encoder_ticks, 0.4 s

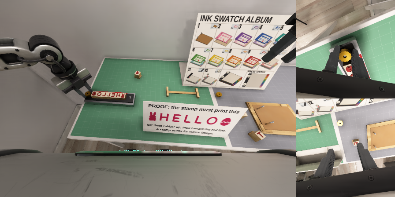R joints 101 78 -76 111 -78 112 -143, 355 -372 241, 0 0 -100, -3 -100 0, 47. L joints 99 68 -114 120 -95 75 -78, 365 283 46, 0 0 -100, 76 -65 0, 25. Torso joints 424. Base. Head 0 59. Camera 108 0 421, 52 0 -86, 0 -100 0
3193,2939,1187,3311,1158,3324,419,47,3177,2818,755,3417,970,2904,1164,25,424,0,0,2048,2049,2719

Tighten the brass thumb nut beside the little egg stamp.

3194,2940,1188,3311,1158,3325,419,47,3179,2821,753,3423,968,2905,1153,39,423,0,0,2048,2049,2718
